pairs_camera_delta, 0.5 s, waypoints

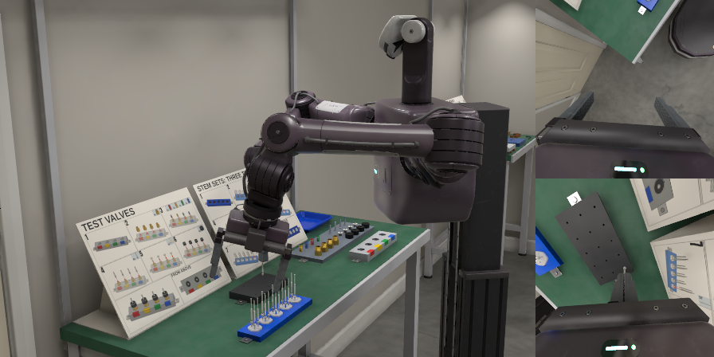R -13 224 1902, 1 97 23, -62 -17 77, 1. L -42 185 1244, -22 92 33, 97 23 3, 110. Base. Camera 1519, -2 -97 -22

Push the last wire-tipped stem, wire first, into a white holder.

R: position x=+9 y=-26 z=-22 rotation rx=-0.2 ry=+0.0 rz=-0.2 grip=-1 | L: position x=+0 y=+0 z=+0
